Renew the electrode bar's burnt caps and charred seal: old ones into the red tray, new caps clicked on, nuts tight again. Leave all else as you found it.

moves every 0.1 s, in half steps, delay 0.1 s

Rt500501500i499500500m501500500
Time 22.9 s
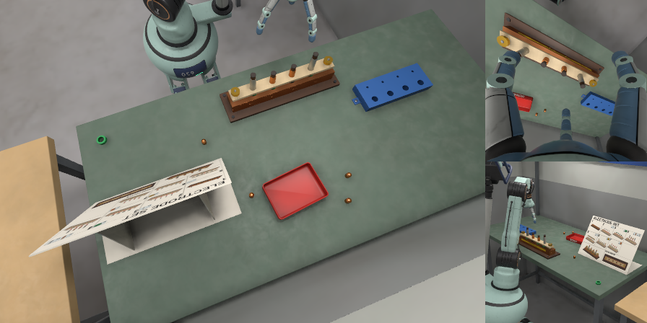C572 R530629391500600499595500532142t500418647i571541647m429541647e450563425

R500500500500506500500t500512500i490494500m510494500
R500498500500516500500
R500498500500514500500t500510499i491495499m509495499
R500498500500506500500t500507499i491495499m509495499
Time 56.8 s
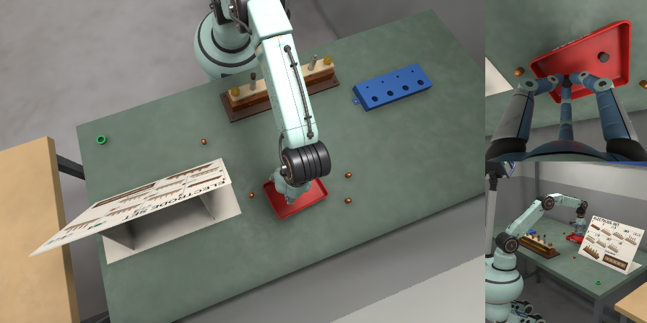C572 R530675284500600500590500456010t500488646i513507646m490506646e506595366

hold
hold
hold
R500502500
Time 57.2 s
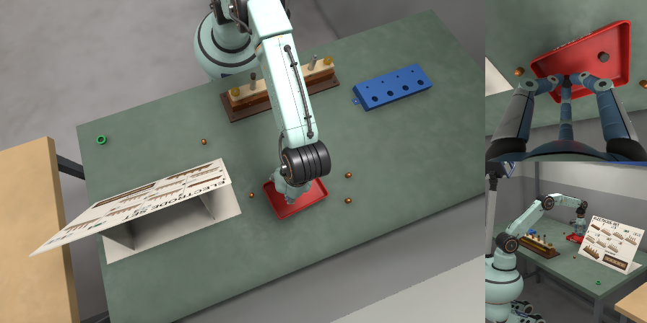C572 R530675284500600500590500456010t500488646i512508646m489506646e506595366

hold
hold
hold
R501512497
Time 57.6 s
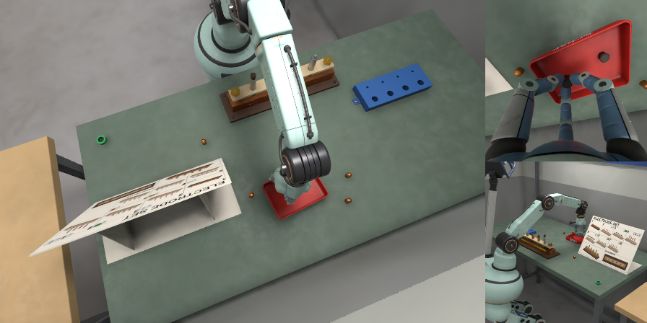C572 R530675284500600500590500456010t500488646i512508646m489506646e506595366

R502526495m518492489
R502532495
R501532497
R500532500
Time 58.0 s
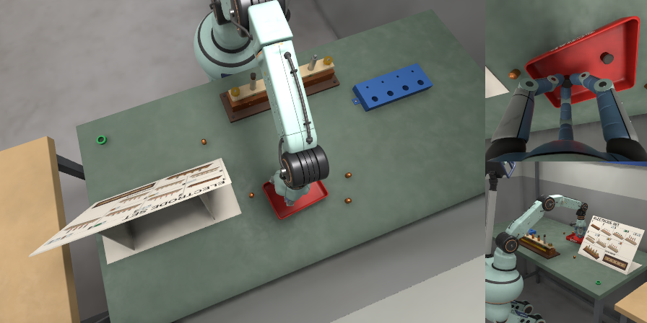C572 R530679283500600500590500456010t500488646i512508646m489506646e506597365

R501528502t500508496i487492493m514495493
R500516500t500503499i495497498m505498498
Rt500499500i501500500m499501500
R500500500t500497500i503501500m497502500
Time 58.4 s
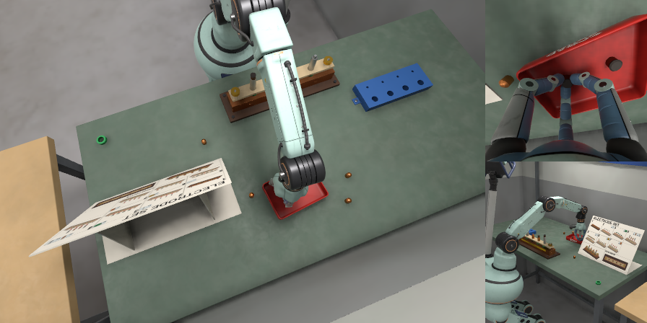C572 R530685283500600500590500456011t500487646i512509647m488506647e507599364

Rt500495499i504502499m496503499
Rt500493500i506502500m494504500
Ri503501500
Rt500497501m497502501
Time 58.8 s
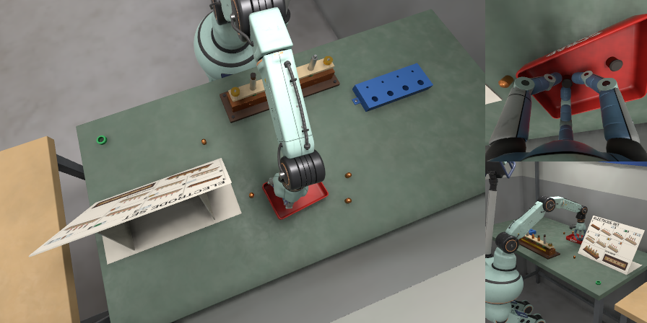C572 R530685283500600500590500456023t500481646i517511646m483509646e507599364

hold
hold
R500480500
R500460504t500497500i503501500m498502499
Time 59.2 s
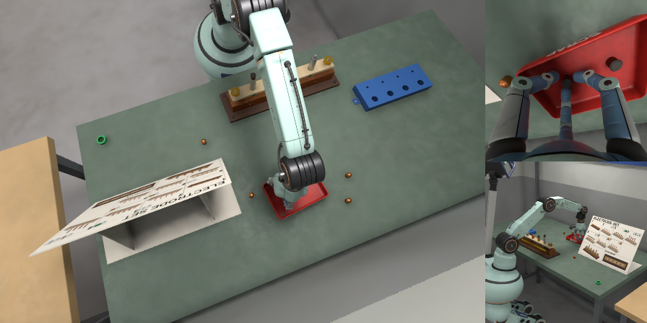C572 R530684283500600500590500456026t500479647i518511646m481510647e507598364

R500446520500498500500
R498438540500496500500m498501500
R495446568500494500500
R493460593500490500500
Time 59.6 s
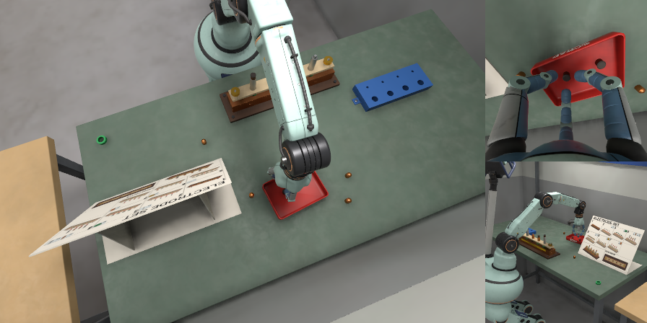C572 R530672292500600499591500458032t500476647i521512646m479512647e505587373

R492468606500490500500
R493468608503490501500
R492468606503490501500
R493468604503490501500
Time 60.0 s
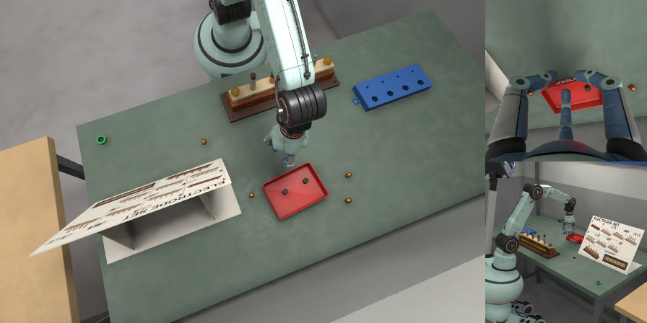C572 R528665315500600499594500466032t500476647i521512646m479512647e500571393

R493468608503490501500
R493468608502490499500
R493470604502490499500
R493470604503490501500
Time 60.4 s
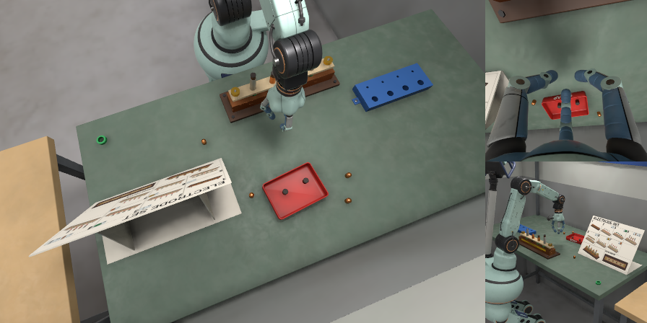C572 R525657338500600499596499473032t500476647i521512646m479512647e493562414

R494468605503490501500
R493468604503490501500
R493470599503490501500
R493476593504490498500
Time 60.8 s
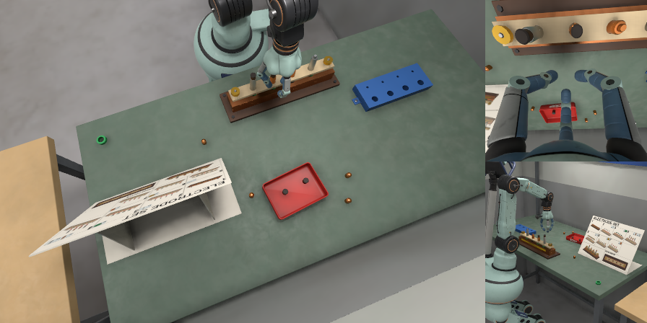C572 R523651361500600499598500481032t500476647i521512646m479512647e484559434

R495498574504494498500
R497522549503496501500
R500538524
R500546509
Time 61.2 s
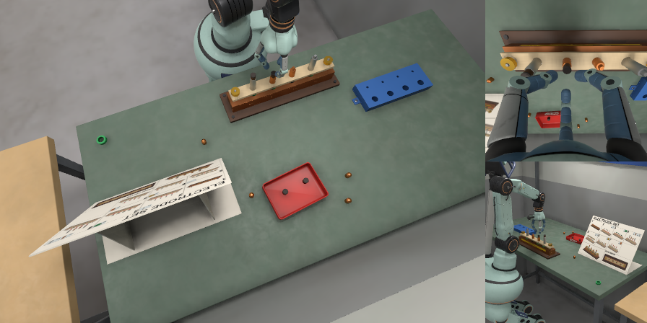C572 R522654373500600499599500484032t500476647i521512646m479512647e478559441

R501542502
R500534500
R500520500
hold
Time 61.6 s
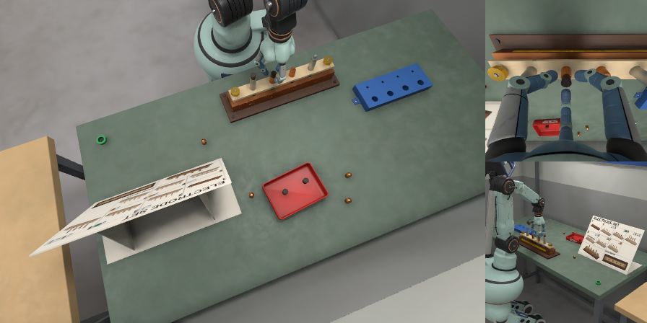C572 R522662373500600500599500484032t500476647i521512646m479512647e480559438

hold
Rt500505500i496498500m505498500
hold
Rt500505500i496498500m505497500
Rt500505500i496498500m505497500
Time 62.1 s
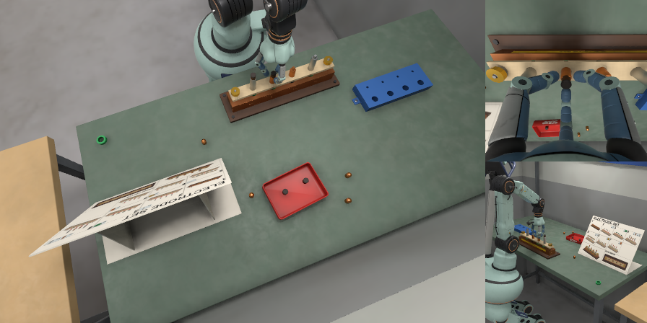C572 R522662373500600500599500484024t500481647i518511646m483510647e480559438

Rt500505500i496498500m505497500
Rt500505500i496497500m505497500
Rt500505500i496497500m505497500
Rt500500499i496497500m501499499
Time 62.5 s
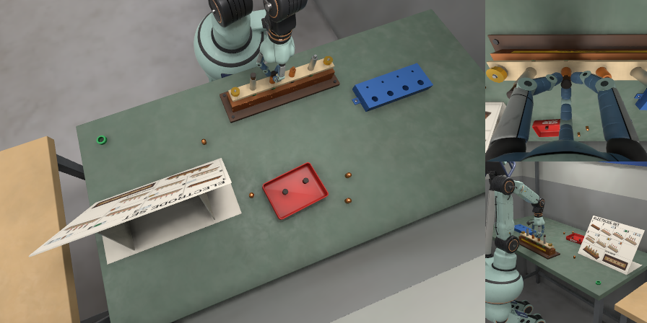C572 R522662373500600500599500484014t500485647i514508647m488507647e480559438

R500500500t500503499i497498499m504497498
Rt500509496i491495495m511494494
Rt500512495i488493492m514492492
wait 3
R500486500
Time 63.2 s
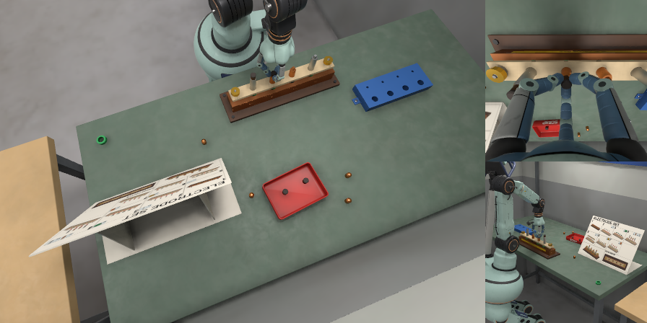C572 R522662373500600500599500484010t500487647i512507646m489506647e480559438

R500474500
R500466500i488492493m514492492
R501466497i489493494m513493493
R503462486
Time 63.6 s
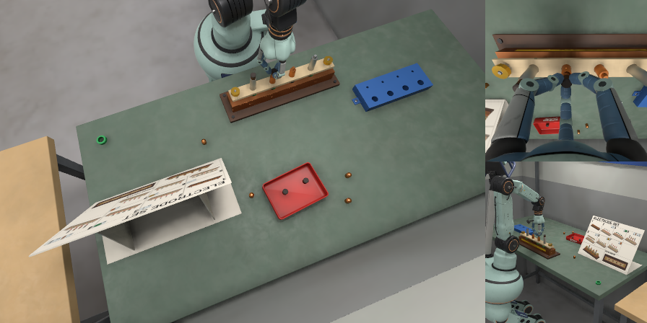C572 R522656373500600500599500484010t500487647i512507646m489506647e478559441

R507462471500498500500
R511480445
R516500421500498500500
R519514404500496500500i487493493m514493492
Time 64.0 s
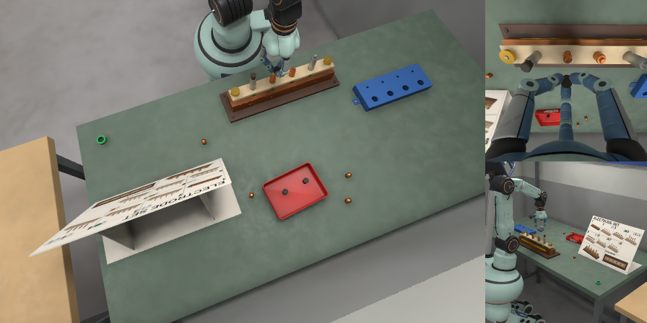C572 R524650364500600500599500485011t500487647i513507646m489506647e484559433

R521518399t500512494i486492492m516492491
R521520397498496501500t500513492i484491490m517491489
R521520397497496499500t500514492i483490489m518490488
R521520397497496499500t500513493
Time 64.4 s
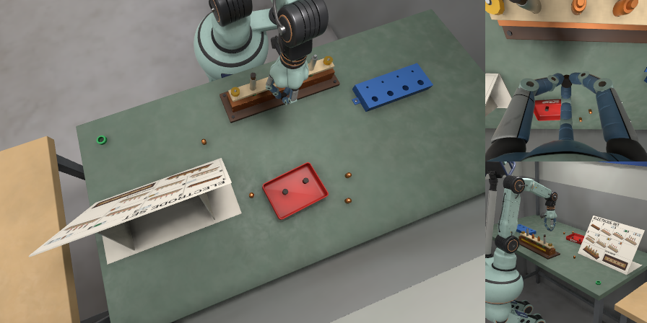C572 R528654345499600501599501488010t500488646i512507646m489506647e492561418

R520520395m518490489
R522520395498498501500
R522520396497496499500
R522522395497496499500
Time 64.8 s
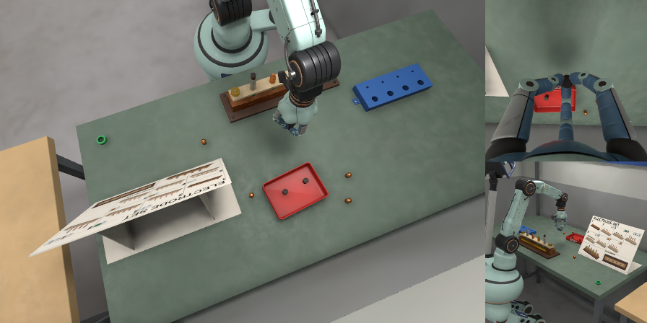C572 R534658320499600501600501490010t500488646i513507646m490506647e502571393

R521522397497496499500
R519522404
R519528413498498501500
R514542437498498501500
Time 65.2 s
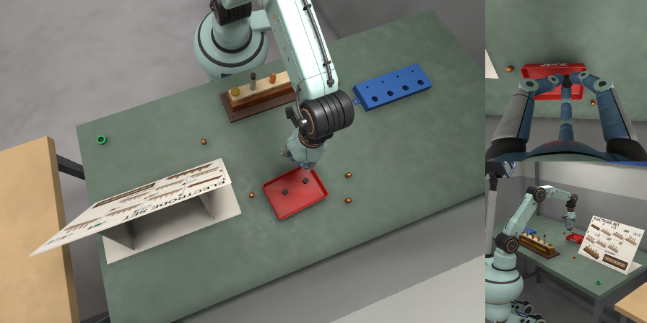C572 R538663298500600501600500493010t500488646i513507646m490506647e508586375

R508554464497498499500
R504550483t500511495i485493492m515492491
R500538496t500512494i483492490m517491489
R500520500t500511495i484492491m515492491
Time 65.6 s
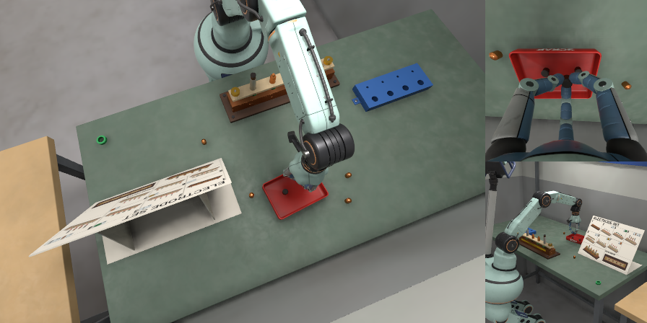C572 R540674291500600500600500494010t500488646i513507646m490506647e510592370

Rt500509496i487494493m513493493
hold
hold
R501510502
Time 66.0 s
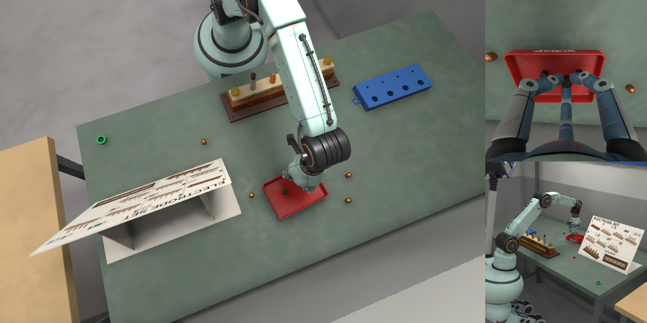C572 R540676291500600500600500494010t500487646i513507646m489506647e510592370

R501524502
R500530500
R500532500
R500530500
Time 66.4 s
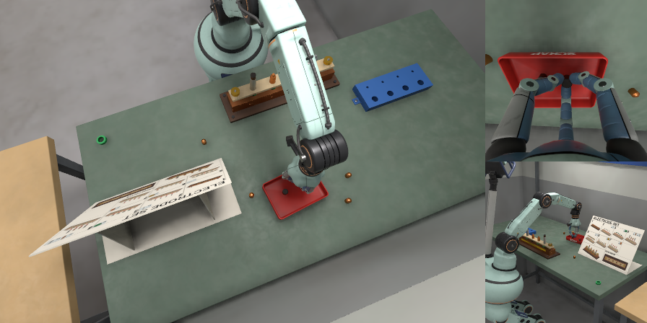C572 R540681291500600500600500494010t500487646i512507646m489506647e510593369

R500524500t500507497i490495495m510495495
R500514500t500502499i497498498m504498498
Rt500499500i501501500m499500500
Rt500497500i502502500m497502500
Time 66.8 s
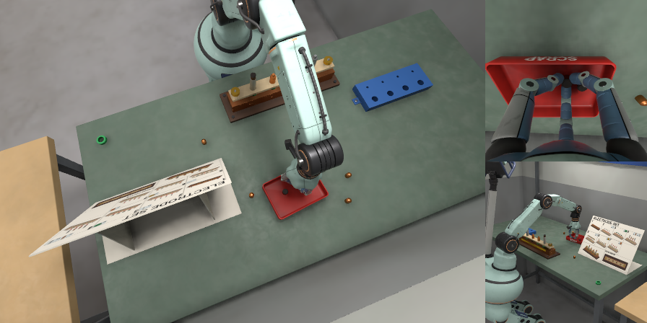C572 R540685291500600500600500494012t500487647i513508646m489507647e510594368

Rt500495500i504502500m496502500
Rt500493500i506503500m493504499
Rt500495500i504502500m495503499
Ri501501500
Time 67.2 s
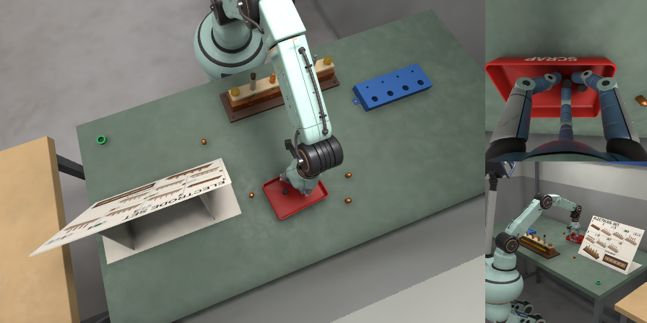C572 R540685291500600500600500494024t500480647i518510646m483510647e510594368

Rm499500500
hold
hold
R500482500
R499462503t500497500i503501500m498502500
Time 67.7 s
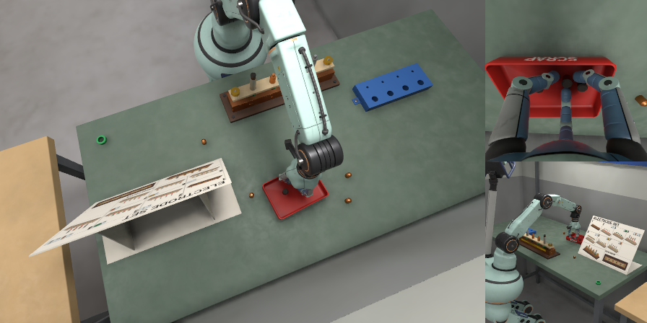C572 R540684291500600500600500494026t500479647i518511646m482510646e510594369

R494444516
R486436532i502501500m498501500
R475440559500502500500
R465454581502504499500
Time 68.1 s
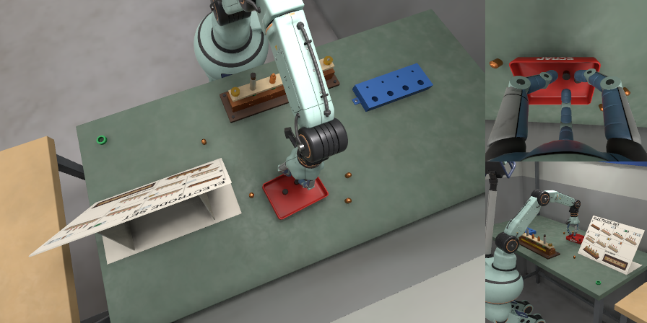C572 R537671298500600499600500494031t500476647i521512646m479512646e507584377

R462460589503504501500
R461460591501504502500
R460460594
R459462592502504499500
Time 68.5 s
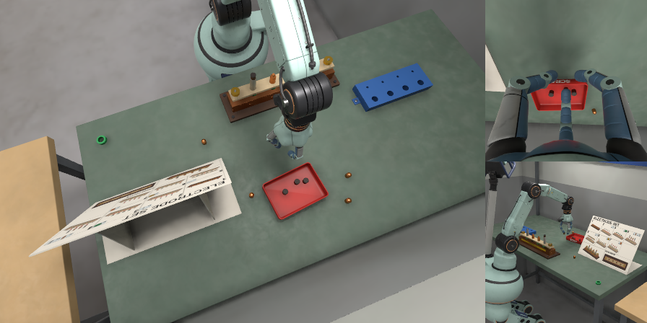C572 R528662318500600499600500491032t500476647i521512646m479512646e499569396

R459462592
R461460591503504501500
R460460589
R459462592503502501500
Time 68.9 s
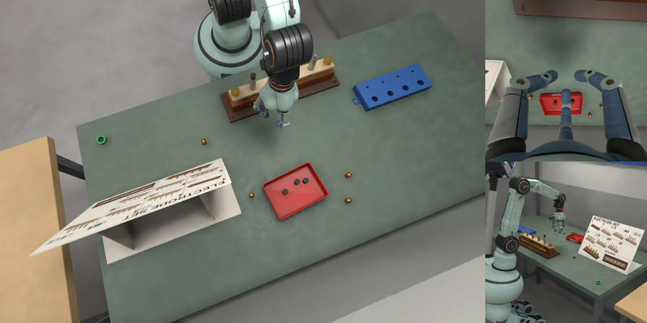C572 R519653338501600499599499488032t500476647i521512646m479512646e492561416

R460462594503504501500
R461460591
R464464583503502501500
R467474575503504501500
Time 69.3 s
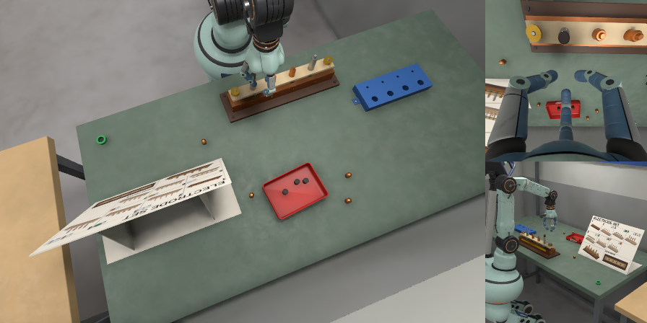C572 R510645358501600499599499486032t500476647i521512646m479512646e485558439

R475498557
R482522538
R491538519
R496544506
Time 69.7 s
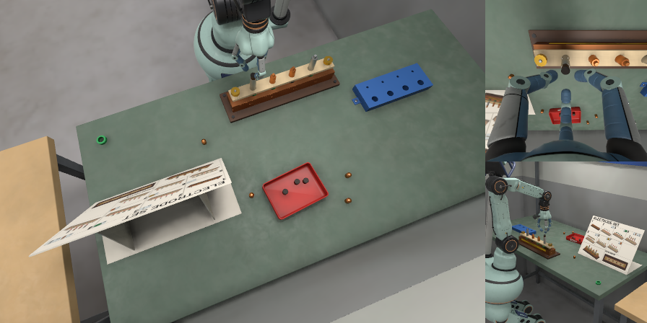C572 R506648367500600500599500485032t500476647i521512646m479512646e484559447

R500540500
R500532500
R500518500
hold
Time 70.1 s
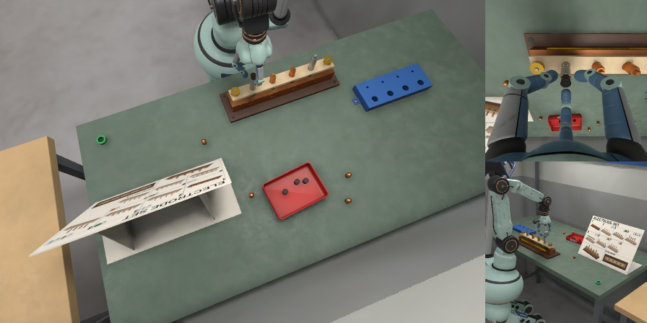C572 R506655367500600500599500485032t500476647i521512646m479512646e484559444

R500500500
Rt500505500i496498500m504498500
hold
Rt500505500i496498500m504498500
Rt500505500i496498500m504498500
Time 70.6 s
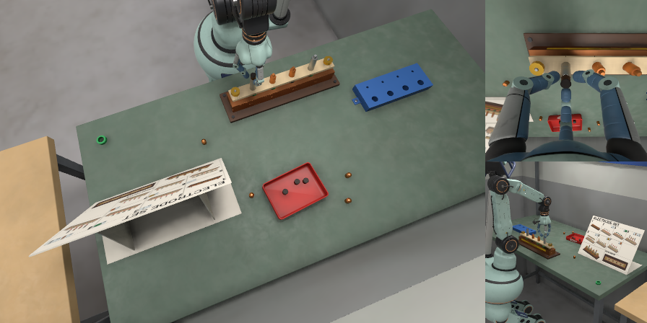C572 R506655367500600500599500485023t500481647i517510646m483510647e484559444

Rt500505500i496498500m504498500
Rt500505500i496498500m504498500
Rt500501500i496497500m504497500
Ri496497500m504497500
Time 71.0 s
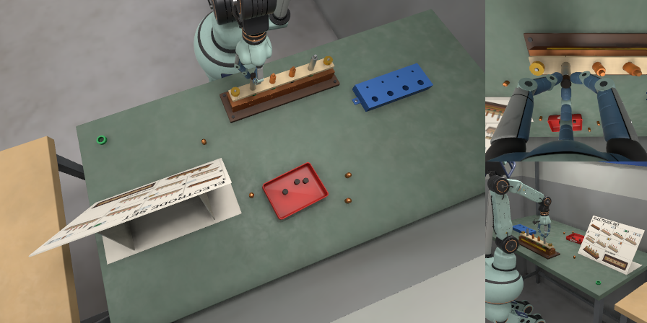C572 R506655367500600500599500485014t500485647i513508647m487508647e484559445

Ri500499500m504497500
Rt500505498i496498498m504498498
Rt500511495i489494494m510495494
Rt500513494i486493492m512493492
Rt500511495
hold
Ri488492493
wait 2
R500488500
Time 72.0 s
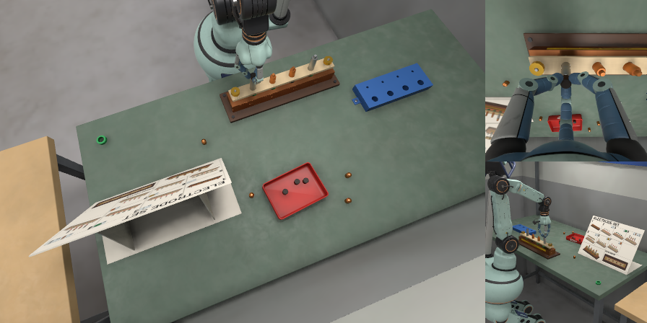C572 R506655367500600500599500485011t500486647i512507646m489506646e484559444

R500476500
R500466500t500511494i487493492m512492492
R501466497t500512494i486492492m513492492
R503464488500502500500
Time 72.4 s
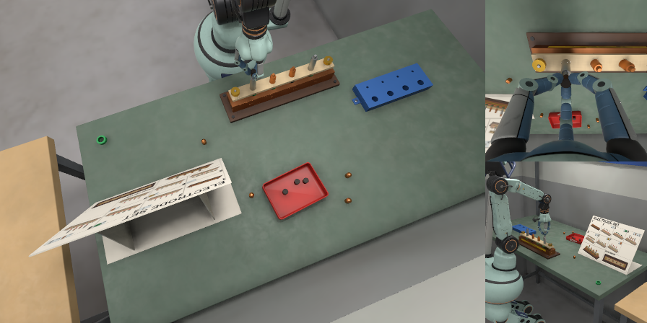C572 R506649367500600500599500485010t500487646i511506646m489506646e484559447

R506464473500504500500t500510495i488493493m511493493
R513480449500508500500
R518504427500514500500
R522518410500516500500
